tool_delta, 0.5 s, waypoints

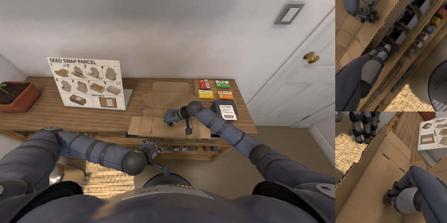R 18 629 331, 0 99 12, -99 -1 12, 0, tips 11 46 123, 21 45 124, 4 52 125, -13 51 122, -28 53 110. L -90 609 123, -15 96 -23, -26 -27 -93, 30, tips 55 -104 74, 27 -144 97, 4 -154 102, -17 -144 97, -40 -123 85. Base. Head 0 56. Camera 1466, 0 83 56, 100 0 0

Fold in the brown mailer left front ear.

R503497512501502500500t505513495i499497498m501494498r500500500l500500500 L451509505484497493501t500500500i500500500m500500500r500500500l500500500 B500500500
